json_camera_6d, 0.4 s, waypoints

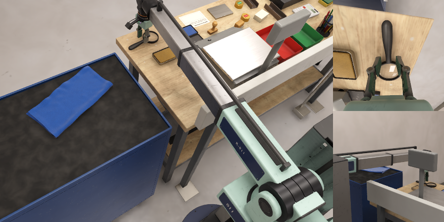R -119 -371 1523, -12 54 83, -68 -65 33, 38. Base. Camera 1117, 12 -54 -83
{"arm": {"position": [-0.119, -0.371, 1.523], "rotation": [-0.719, 0.529, -0.451, -0.684, -0.652, 0.326], "gripper": 0.038}, "base": [0.000, 0.000, 0.000]}

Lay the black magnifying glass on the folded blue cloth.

{"arm": {"position": [-0.124, -0.355, 1.542], "rotation": [-0.725, 0.523, -0.448, -0.678, -0.657, 0.330], "gripper": 0.038}, "base": [0.000, 0.000, 0.000]}
